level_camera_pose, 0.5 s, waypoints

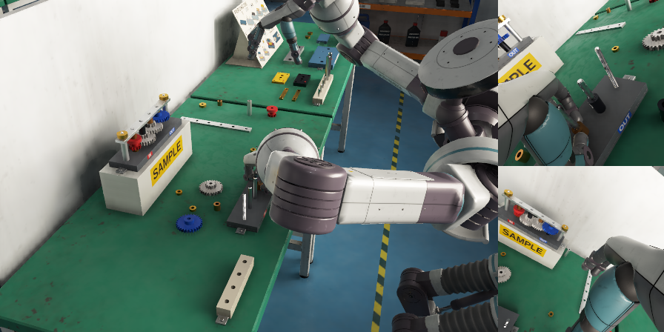R 77 506 1375, 0 100 0, -93 0 36, 119, tips 21 -13 152, 30 130 154, 6 130 155. L 28 852 1187, -5 100 8, 67 9 -74, 6, tips 25 -37 133, 27 -72 135, 9 -56 78. Base. Camera 877, 0 55 84, 100 0 0
R519626594500600500407500536119t500500500i500500500m500500500 L507713547495600508567509426006t500500500i500500500m500500500 B500500500

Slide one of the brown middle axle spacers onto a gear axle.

L507712547495600508567509426009t500501500i500499500
